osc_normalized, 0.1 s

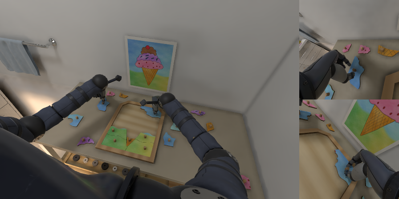R 631 -77 30, 4 7 -100, 92 39 6, 1, tips 15 35 124, 16 57 126, 7 45 62, -10 43 56, -22 42 51. L 620 241 47, 0 0 -100, -64 -76 0, 11, tips 16 -28 124, 15 -66 125, 6 -43 74, -10 -40 66, -21 -39 59. Base. Camera 62 -170 656, 71 16 -68, 25 -97 4

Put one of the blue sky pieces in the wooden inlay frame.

[0.000, 0.000, 0.000, 0.000, 0.000, 0.000, 1.00, 0.000, -0.025, 0.006, -0.006, 0.031, 0.012, 0.000, 0.000, 0.000, 0.000, 0.000, 0.000, 0.000, 0.000, 0.000, 0.000, 0.000, 0.000, 0.000, 0.000, 0.000, 0.77, 0.000, 0.000, 0.000, 0.000, 0.000, 0.000, 0.000, 0.000, 0.000, 0.000, 0.000, 0.000, 0.000, 0.000, 0.000, 0.000, 0.000, 0.000]
